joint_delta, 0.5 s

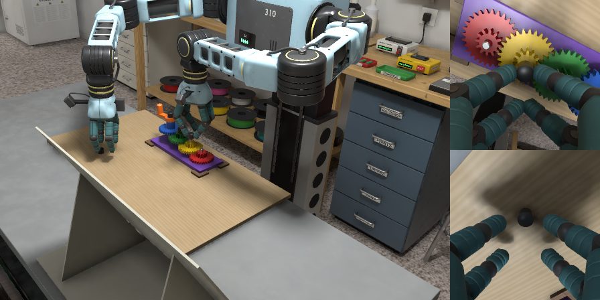R joints 84 32 -95 85 -94 82 3, 523 -139 43, 0 0 -100, -65 -76 0, 31, tips 18 -24 131, 19 24 131, -19 24 131, -19 -24 131. L joints 85 21 -92 115 -96 89 28, 348 5 83, 0 0 -100, 41 -91 0, 12, tips 19 14 131, 19 -14 131, -19 -7 131, -19 5 131. Torso joints 730. Base. Camera 1020 806 608, -61 -62 -49, -73 68 4

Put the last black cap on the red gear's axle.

R484497493497489483503501i500499500m500500500r500501500 L491498490496487491499488t500496498i500507498m500506497r500495498 B500500500
